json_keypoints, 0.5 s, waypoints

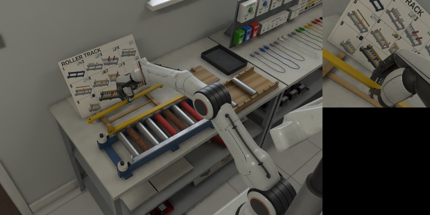R 883 46 66, -2 -1 -100, 100 3 -2, 13, tips 20 50 176, 33 84 177, 7 85 177, -15 61 80, -31 60 73. Base. Camera -125 565 1106, 58 -42 -70, -59 -81 0
{"arm": {"points": [886.1, 47.4, 185.6, 866.5, 45.4, 66.1, 899.8, 46.4, 65.2], "thumb": [20.0, 49.7, 175.6], "index": [33.0, 84.1, 177.2], "middle": [7.5, 84.6, 177.0], "ring": [-14.8, 61.2, 79.5], "little": [-31.5, 59.7, 72.5]}, "base": [0.0, 0.0, 0.000]}

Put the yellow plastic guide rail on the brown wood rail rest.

{"arm": {"points": [897.4, 49.8, 177.4, 887.2, 48.1, 57.4, 907.8, 48.7, 57.4], "thumb": [23.5, 86.9, 159.6], "index": [30.2, 65.7, 170.3], "middle": [7.2, 65.7, 168.0], "ring": [-15.1, 61.7, 79.1], "little": [-30.8, 59.6, 72.5]}, "base": [0.2, 0.0, 0.000]}
